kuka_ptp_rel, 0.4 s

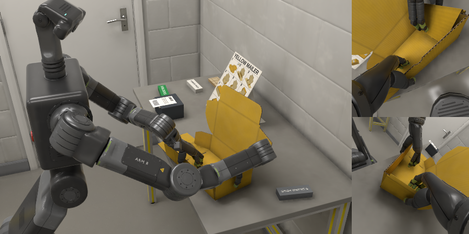R joints 58 21 -46 49 88 -90 -90, 529 -147 844, -2 6 -100, -27 96 6, 38, tips 15 28 126, 21 80 126, 4 81 125, -12 77 122, -27 76 109. L joints 41 15 -67 105 15 -97 73, 401 -2 822, -13 -3 -99, -99 -9 13, 51, tips 16 -39 124, 20 -103 125, 2 -108 121, -13 -103 121, -28 -102 104. Torso joints 327. Base. Camera 19 -1186 1802, 24 82 -51, 95 -30 -3

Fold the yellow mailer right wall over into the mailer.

R: PTP_REL {A1 0.01, A2 0.20, A3 0.10, A4 -0.10, A5 0.03, A6 -0.16, A7 -0.25}
R: GRIP(22.5)
L: PTP_REL {A1 0.00, A2 -0.10, A3 -0.03, A4 -0.05, A5 -0.05, A6 -0.03, A7 0.03}
L: GRIP(50.4)
